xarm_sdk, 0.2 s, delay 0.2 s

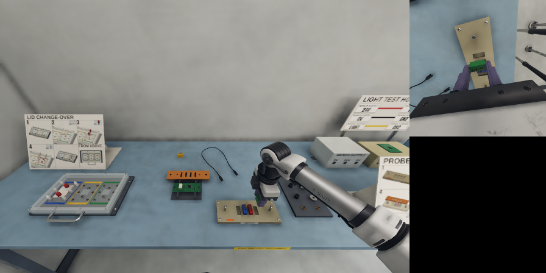R 584 -202 97, 0 -1 -100, -100 -3 0, 35. Base. Camera 258 2 609, 82 2 -57, 2 -100 0
arm.set_servo_cartesian([584.0, -201.8, 97.1, -179.9, -0.4, -88.6])
arm.set_gripper_position(271)
base.move(0.0, 0.0, 0.0)

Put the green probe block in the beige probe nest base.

arm.set_servo_cartesian([581.7, -199.7, 73.9, -179.9, -0.4, -88.6])
arm.set_gripper_position(195)
base.move(0.1, 0.0, 0.0)
